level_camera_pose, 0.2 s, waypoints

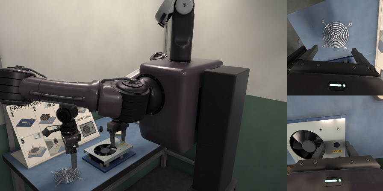R -116 563 1013, 1 100 0, 64 -1 77, 64. L -297 540 823, 0 100 0, -50 0 87, 110. Base. Camera 622, 1 29 96, 100 -3 0
R471641503501600500564499577064 L426635456500600500450500587110 B500500500

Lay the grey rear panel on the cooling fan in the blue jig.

R471641503500600500563500578078
